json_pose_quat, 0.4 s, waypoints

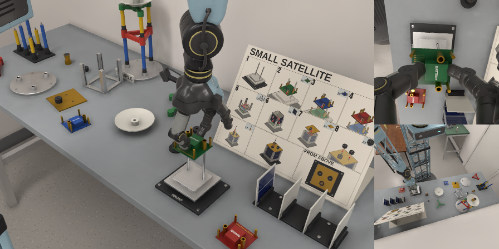R 400 -312 162, 5 7 -100, 95 -30 3, 32, tips 0 -29 175, 30 99 175, 0 26 178, -30 99 175. Base. Camera -328 -623 774, 74 33 -59, 41 -91 0
{"arm": {"position": [0.400, -0.312, 0.162], "rotation": [0.013, -0.804, -0.594, -0.043], "gripper": 0.032, "thumb": [0.000, -0.029, 0.175], "index": [0.030, 0.099, 0.175], "middle": [0.000, 0.026, 0.178], "ring": [-0.030, 0.099, 0.175]}, "base": [0.000, 0.000, 0.000]}

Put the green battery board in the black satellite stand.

{"arm": {"position": [0.399, -0.312, 0.116], "rotation": [0.010, -0.801, -0.597, -0.042], "gripper": 0.017, "thumb": [0.000, -0.010, 0.169], "middle": [0.000, -0.003, 0.167]}}
